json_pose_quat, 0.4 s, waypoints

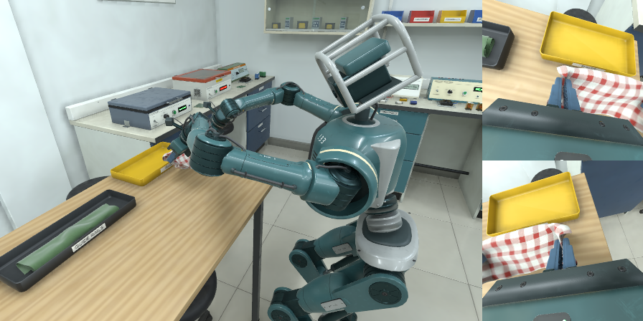R 629 -64 111, 66 0 -75, -1 -100 -1, 4. L 637 122 111, 66 0 -75, -1 -100 0, 6. Base. Camera 11 843 578, 38 -80 -46, -90 -43 0
{"right": {"position": [0.629, -0.064, 0.111], "rotation": [0.004, -0.935, 0.005, -0.356], "gripper": 0.004}, "left": {"position": [0.637, 0.122, 0.111], "rotation": [0.001, 0.935, -0.003, 0.354], "gripper": 0.006}, "base": [0.000, 0.000, 0.000]}

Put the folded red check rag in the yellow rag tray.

{"right": {"position": [0.760, -0.053, 0.095], "rotation": [0.010, -0.884, 0.008, -0.467], "gripper": 0.000}, "left": {"position": [0.767, 0.134, 0.092], "rotation": [0.003, 0.884, -0.003, 0.467], "gripper": 0.005}}
